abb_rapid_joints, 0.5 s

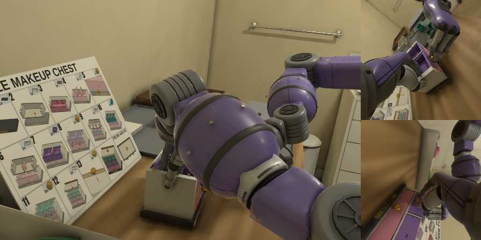R joints 114 31 -105 120 2 -41 11, 523 81 89, 88 15 -46, -17 98 -1, 2, tips 16 35 124, 17 58 126, 7 45 62, -10 43 56. L joints 93 38 -48 86 86 -78 -55, 587 124 95, 21 1 -98, -3 100 0, 10, tips 16 -34 124, 21 -58 125, 3 -59 125, -13 -59 121. Torso joints 332. Base. Camera 419 728 426, 24 -92 -32, -95 -28 9
T_ROB_R: MoveAbsJ [113.6,31.2,-104.7,120.2,1.7,-40.9,11.0], vmax, fine, tool0;
T_ROB_R: g_MoveTo 1.9;
T_ROB_R: Set_thumb [16.4,34.6,123.7];
T_ROB_R: Set_index [17.4,57.8,125.8];
T_ROB_R: Set_middle [6.5,45.3,62.4];
T_ROB_R: Set_ring [-9.9,43.1,55.6];
T_ROB_L: MoveAbsJ [93.1,37.6,-47.6,86.5,86.4,-78.2,-55.2], vmax, fine, tool0;
T_ROB_L: g_MoveTo 9.7;
T_ROB_L: Set_thumb [15.7,-33.8,123.9];
T_ROB_L: Set_index [20.8,-58.4,125.1];
T_ROB_L: Set_middle [3.3,-58.6,125.1];
T_ROB_L: Set_ring [-12.5,-58.5,120.9];
Set_torso [331.7];
Set_base [0.0,0.0,0.0];

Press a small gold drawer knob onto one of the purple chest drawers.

T_ROB_R: MoveAbsJ [113.3,31.5,-104.6,120.7,1.4,-41.2,10.9], vmax, fine, tool0;
T_ROB_R: g_MoveTo 0.4;
T_ROB_R: Set_thumb [17.0,49.4,118.8];
T_ROB_R: Set_index [18.7,40.9,119.7];
T_ROB_R: Set_middle [6.5,45.3,62.3];
T_ROB_R: Set_ring [-9.9,42.3,56.3];
T_ROB_L: MoveAbsJ [93.1,37.7,-47.6,86.7,86.2,-78.0,-54.8], vmax, fine, tool0;
T_ROB_L: g_MoveTo 0.0;
T_ROB_L: Set_thumb [19.9,-50.5,118.0];
T_ROB_L: Set_index [20.9,-51.4,123.1];
T_ROB_L: Set_middle [4.0,-53.6,123.2];
T_ROB_L: Set_ring [-11.9,-56.8,119.8];
Set_base [0.2,0.0,0.0];
